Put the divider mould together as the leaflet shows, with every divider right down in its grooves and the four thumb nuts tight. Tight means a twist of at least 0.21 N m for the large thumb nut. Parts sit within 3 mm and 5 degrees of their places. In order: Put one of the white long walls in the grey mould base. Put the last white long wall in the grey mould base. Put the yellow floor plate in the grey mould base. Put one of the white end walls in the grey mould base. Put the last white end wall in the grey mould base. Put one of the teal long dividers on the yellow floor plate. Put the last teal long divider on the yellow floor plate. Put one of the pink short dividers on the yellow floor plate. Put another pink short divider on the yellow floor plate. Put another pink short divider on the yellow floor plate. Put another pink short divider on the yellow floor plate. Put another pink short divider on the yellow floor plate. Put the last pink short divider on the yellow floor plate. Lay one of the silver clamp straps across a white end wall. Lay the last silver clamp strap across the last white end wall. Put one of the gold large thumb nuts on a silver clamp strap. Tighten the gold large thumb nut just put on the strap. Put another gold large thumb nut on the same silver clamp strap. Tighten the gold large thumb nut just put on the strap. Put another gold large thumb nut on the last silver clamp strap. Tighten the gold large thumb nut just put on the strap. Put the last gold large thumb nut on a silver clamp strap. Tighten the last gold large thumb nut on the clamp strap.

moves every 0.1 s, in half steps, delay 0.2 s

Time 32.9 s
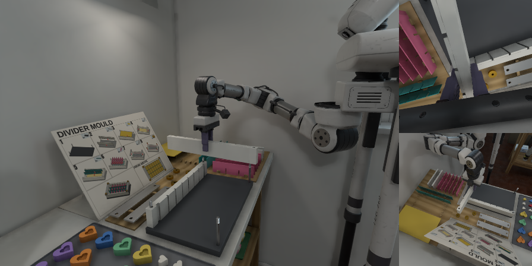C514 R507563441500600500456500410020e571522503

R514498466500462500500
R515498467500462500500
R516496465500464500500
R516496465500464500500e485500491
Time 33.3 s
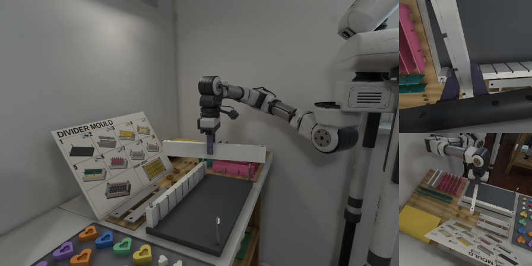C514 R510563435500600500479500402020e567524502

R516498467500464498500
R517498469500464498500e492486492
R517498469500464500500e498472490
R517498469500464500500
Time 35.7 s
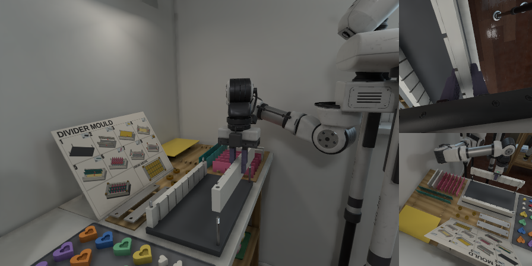C514 R528567400501600501591500458020e546527486

hold
hold
R500502500
R498504500500498500500
R498506499
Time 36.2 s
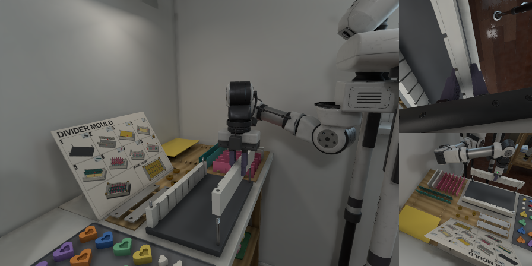C514 R527568400501600501591500458020e546527486

R498506499
R500506498
R500504500498500500500
hold
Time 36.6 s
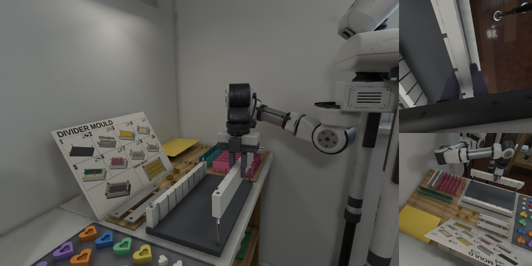C514 R527570400501600501591500459020e545528486

R500498500
hold
hold
R500500500
R500502498502502501500
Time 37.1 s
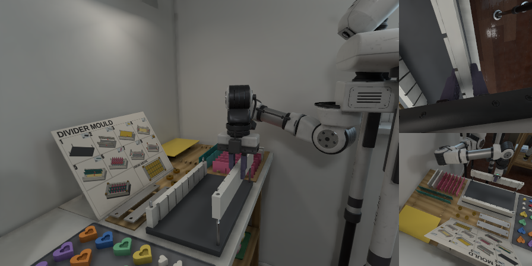C514 R527570400501600500591499459020e546529486

hold
hold
hold
hold
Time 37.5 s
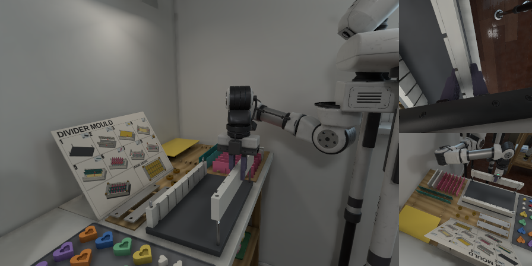C514 R527571400500600501591500458020e545529486

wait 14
R502502500
R502504500
R500504500
R500504500
R500504500498498500500
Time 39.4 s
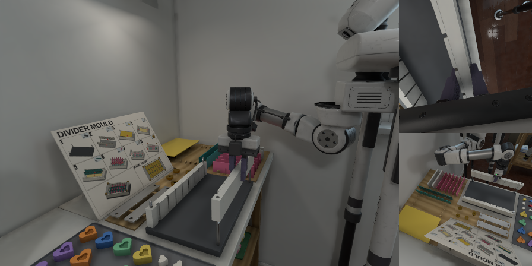C514 R527572400500600502591500458020e545529486

R500502500
R498500500
R498502500
hold
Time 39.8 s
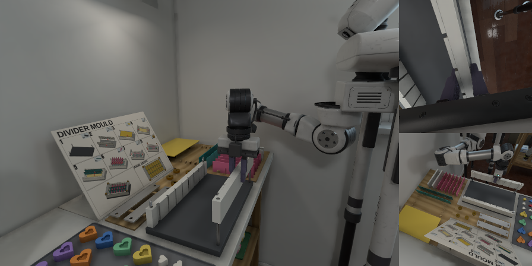C514 R527573400500600501591500459020e545530486

hold
hold
R502504501
R502514501
R502520501
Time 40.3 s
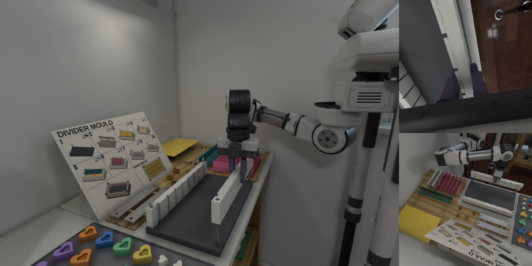C514 R527573400500600501591500459020e545530487

R502524500
R500524500
R500522500
R500522502
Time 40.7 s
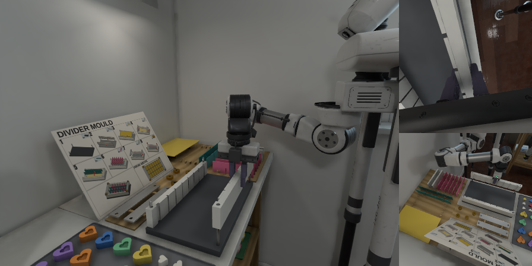C514 R527578400500600501591500459020e545533487

R500524502
R500526502
R500526502
R502524500
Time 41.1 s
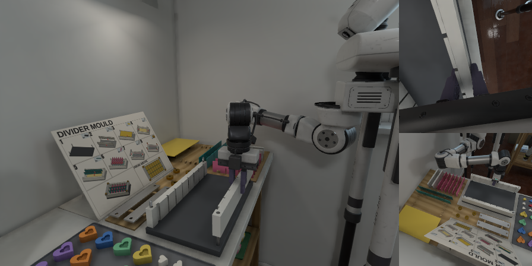C514 R527583400500600500591500459020e545536488

R502524500
R502520500
R502514500
hold
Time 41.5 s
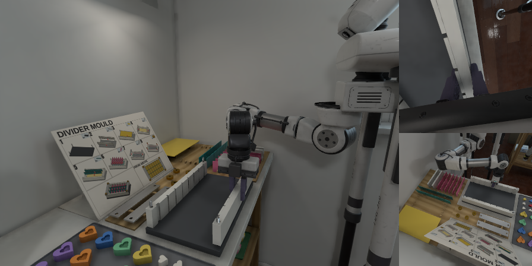C514 R527589400500600500591500459020e545539488

hold
R500504500500500500522
R500502500
hold
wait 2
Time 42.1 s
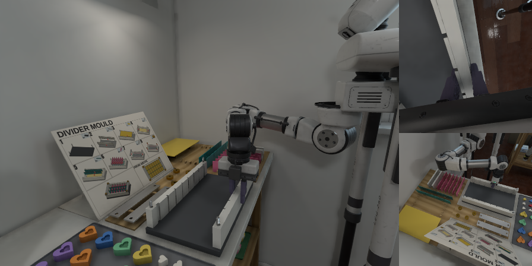C514 R527590400500600500591500459022e545539488

hold
hold
R498488500
R498474500
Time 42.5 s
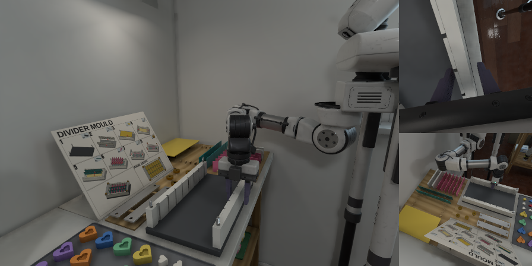C514 R527590400500600500591500459042e545539488

R498460500
R500450500
R500442500
R502438500
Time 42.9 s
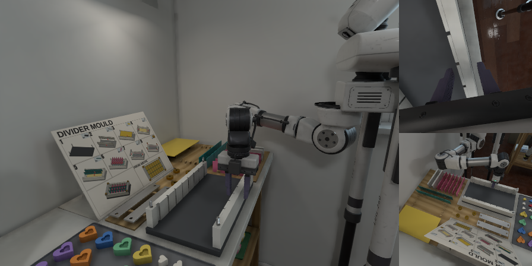C514 R527583400500600500591500458042e545535488

R502444500
R502452500
R502460500
R501466498
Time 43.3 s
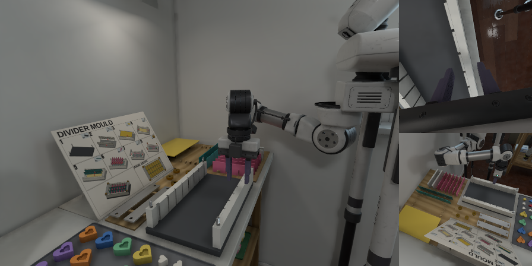C514 R527570400500600500591500459042e546529487

R500474498
R500484500
R500492500
hold
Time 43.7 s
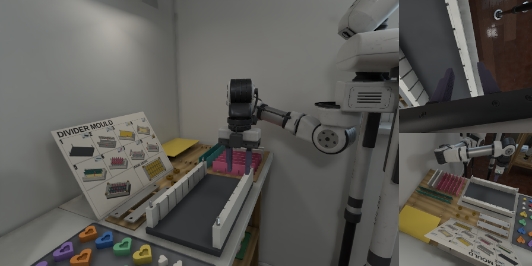C514 R527565400500600500591500459042e546527486

hold
hold
B497502500
B488508500
B475516500
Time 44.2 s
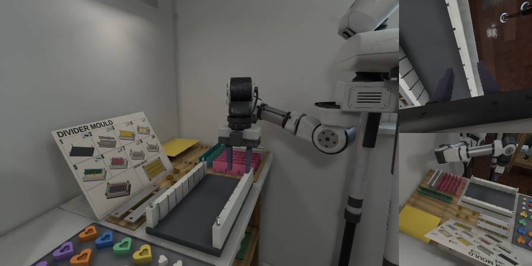C514 R528565400500600500591500459042e546526485

B462524500
B453530500
B450532500
B451532500
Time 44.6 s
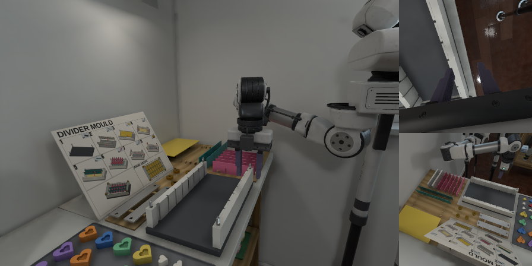C514 R538565383500600500591500459042e555527472

B457528501
B465522501
B478514500
hold
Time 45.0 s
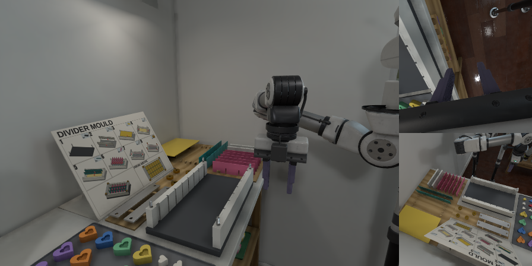C514 R549565366500600501591500459042e566526453

R499502502500500498500
hold
R500500500
hold
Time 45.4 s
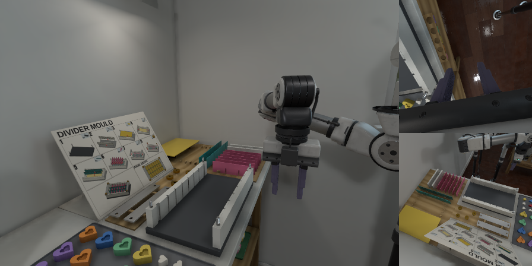C514 R549565365501600500591499459042e567527451

hold
hold
R499498504500506500500
R496494509500510500500
